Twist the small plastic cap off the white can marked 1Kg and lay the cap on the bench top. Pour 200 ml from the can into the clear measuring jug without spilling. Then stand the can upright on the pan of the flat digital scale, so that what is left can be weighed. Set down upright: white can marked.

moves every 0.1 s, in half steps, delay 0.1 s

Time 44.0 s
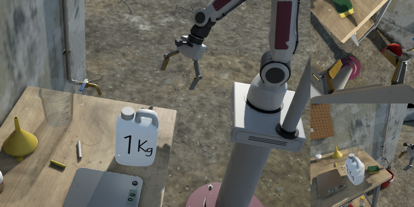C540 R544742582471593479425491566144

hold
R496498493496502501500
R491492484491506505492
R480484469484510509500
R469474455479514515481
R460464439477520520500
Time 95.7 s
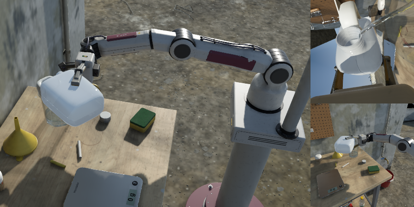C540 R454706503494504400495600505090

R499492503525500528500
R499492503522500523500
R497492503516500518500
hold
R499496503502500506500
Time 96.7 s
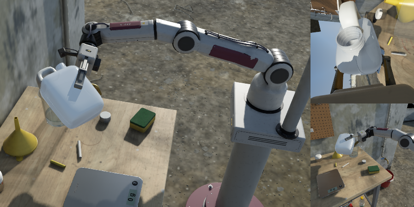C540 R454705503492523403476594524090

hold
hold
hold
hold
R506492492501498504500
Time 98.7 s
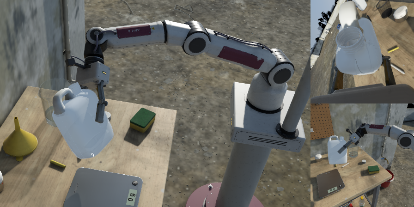C540 R466712479498552415422552533090

R511520461513480536500
R512520459511480536500
R515520454511478534500
R519522448510478532500
R528522435511474530500
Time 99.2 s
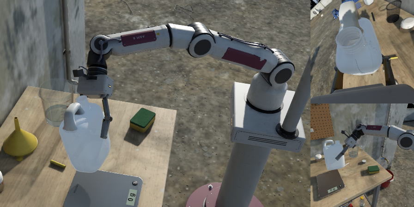C540 R469717470495561421406525525090

R536524426509474531500
R541526424508474525500
R540526433503478518500
R531528453501484510500
R522528470500490506500
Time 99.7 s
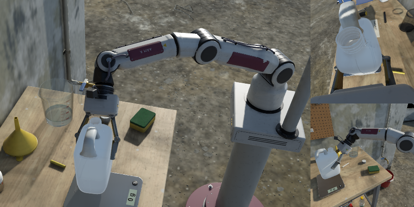C540 R476724454497566425400503507090

R510518486
R505506496
hold
hold
hold
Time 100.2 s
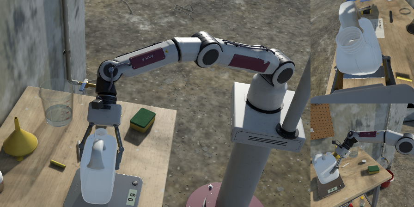C540 R479728450498567425400500503090

R500504500
R500510500
R500516500
R500514500
hold
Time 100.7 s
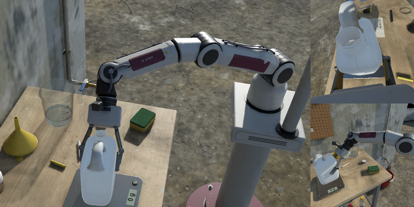C540 R479730450498567425400500503090

R501502502500498500500
hold
hold
hold
R501496502
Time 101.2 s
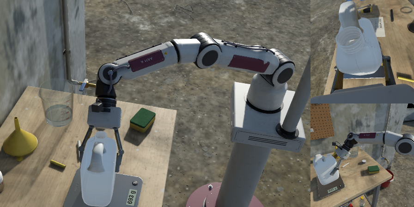C540 R479731450499567425400500502090

hold
hold
R500496500498500501500
hold
R501496502
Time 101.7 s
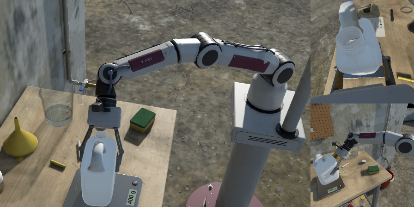C540 R479731450499567425400500502090

hold
hold
hold
hold
R499500498500500500525
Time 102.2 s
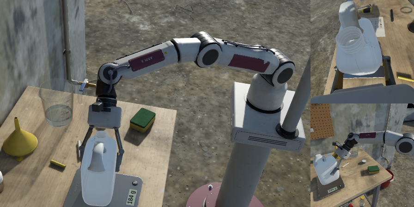C540 R479731450498567425400500502090

hold
hold
R500500500
hold
hold
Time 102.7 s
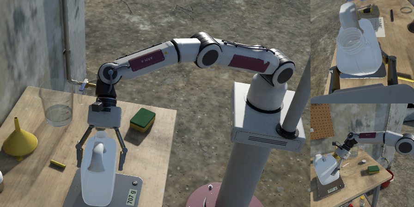C540 R479730450498567425400500502115

R499500504
R500494513
R499482525500500500506
R500468540
R500452554502500499513
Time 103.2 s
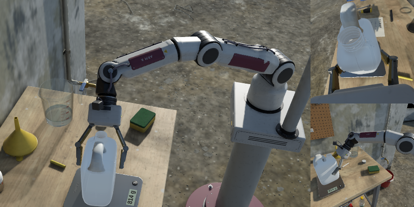C540 R479729453498566425400500502116

R500438569
R502432575502500499505
R503436570500500500500
R503448558
R503462543
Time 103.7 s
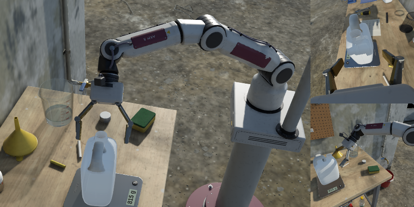C540 R479717466498567426400500503133

R501474529
hold
R500496506500500500505
hold
R500500500500500500500
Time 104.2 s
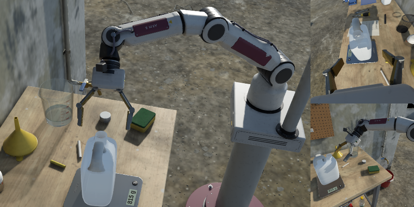C540 R479711472498567426400500503133

hold
R500500500500500500496
hold
hold
hold
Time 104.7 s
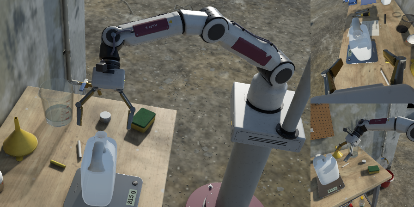C540 R479711472498567425400500503134

R499510490
R499520477
R498538459
R499546448500500500495
R497552442500502500500
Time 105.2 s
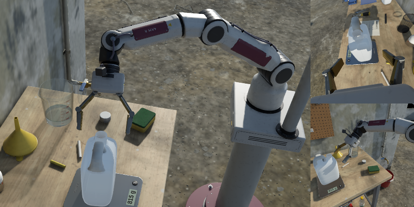C540 R479714469498567426400500503134

R498554440500502500489
R496554440
R497554442500500500494
R497546451
R499534463
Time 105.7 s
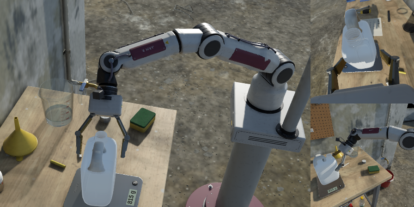C540 R479727455498567426400500503120

R499520477
R499508490
hold
R500500500500500500460
R500500500500500500460
